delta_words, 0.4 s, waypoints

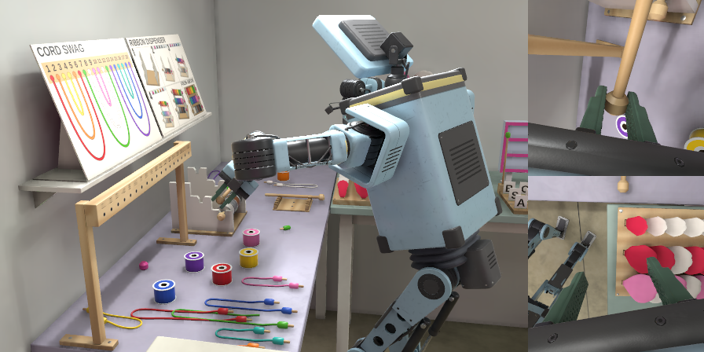R 318 445 1867, 0 100 0, -6 0 100, 74. L -145 519 1476, -65 74 18, 72 67 -17, 24. Base. Camera 685, -1 29 96, 100 2 0

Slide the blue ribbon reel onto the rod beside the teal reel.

R right 0 L right 0 tipaway 0 close 24 B501520533
